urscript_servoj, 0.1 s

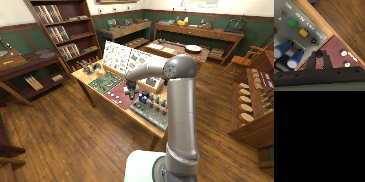R joints -4 34 30 102 -22 50 -152, 503 236 122, 1 0 -100, -28 96 0, 18. Torso joints 505. Head 5 46. Camera 13 156 718, 70 6 -72, 8 -100 0
servoj([-0.0761, 0.6006, 0.5262, 1.7733, -0.3845, 0.8647, -2.6495])
rq_move(213)
set_torso([0.505])
set_head([0.0794, 0.7987])

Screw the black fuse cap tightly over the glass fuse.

servoj([-0.0254, 0.5749, 0.5601, 1.8400, -0.3977, 0.8385, -2.7544])
rq_move(220)
set_head([0.0775, 0.7989])
